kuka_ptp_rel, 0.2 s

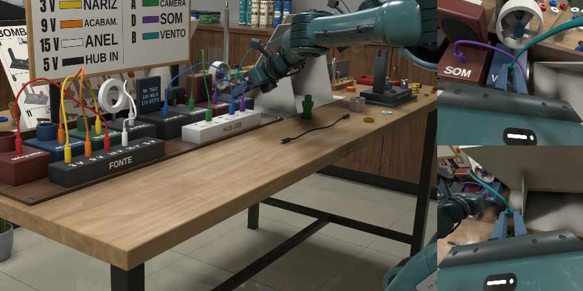R joints 107 70 -115 117 -125 36 48, 547 -259 181, 75 27 -60, 34 -94 0, 16. L joints 81 -14 -105 44 -144 56 85, 677 -100 77, 81 0 -58, 0 -100 0, 12. Torso joints 355. Base. Camera -235 1259 385, 56 -78 -27, -81 -59 3

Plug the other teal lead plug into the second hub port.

R: PTP_REL {A1 -0.02, A2 -0.09, A3 -0.02, A4 -0.16, A5 0.12, A6 -0.07, A7 -0.08}
R: GRIP(0.0)
L: PTP_REL {A1 -0.28, A2 -0.26, A3 -0.09, A4 -0.63, A5 -0.02, A6 -0.33, A7 -0.11}
L: GRIP(0.0)
